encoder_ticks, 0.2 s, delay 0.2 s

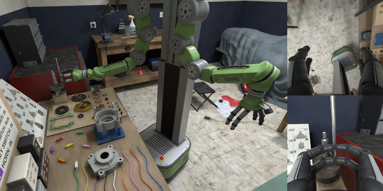R joints 16 -18 28 74 68 25 11, 582 -435 190, 80 -60 0, -60 -80 0, 0, tips 18 -8 130, 18 8 130, -18 7 130, -18 -7 130. L joints 85 -17 52 77 58 -145 121, 114 573 127, 0 0 -100, 85 -53 0, 126, tips 18 74 147, 18 -74 147, -18 -74 147, -18 74 147. Torso joints 771. Base. Camera 864 680 645, -58 -62 -52, -73 69 -1
2231,1848,2363,2886,2817,2334,2171,0,18,-8,130,18,8,130,-18,7,130,-18,-7,130,3015,1858,2638,2919,2710,395,3428,126,18,74,147,18,-74,147,-18,-74,147,-18,74,147,771,0,0,2048

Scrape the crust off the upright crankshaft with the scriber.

2183,1866,2370,2857,2827,2389,2136,0,18,6,119,17,-15,112,-19,-16,113,-19,16,112,3015,1858,2639,2918,2710,395,3429,126,18,74,147,18,-74,147,-18,-74,147,-18,74,147,771,0,0,2048
